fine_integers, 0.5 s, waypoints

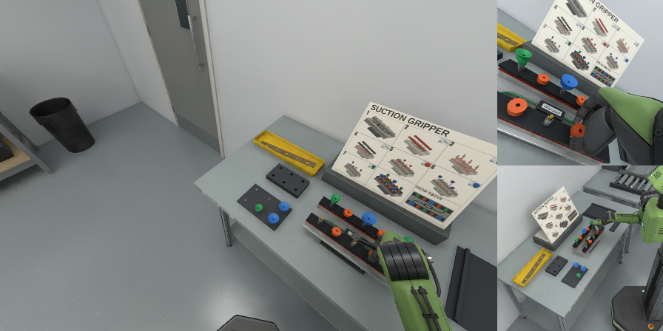R 392 -318 981, 0 0 -100, 77 -64 0, 20, tips 16 28 124, 24 63 125, 6 63 125, -10 43 56. Base. Camera 128 13 1598, 66 11 -74, 17 -99 0
39208,-31753,98086,28447,13254,-31,2018,1552,2781,12413,2398,6261,12495,594,6335,12535,-1011,4291,5564,0,0,0

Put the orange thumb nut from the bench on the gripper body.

39407,-31695,97231,28330,13552,-51,478,1626,3724,12199,2340,5936,12397,574,5729,12324,-1007,4226,5611,-10,0,-7
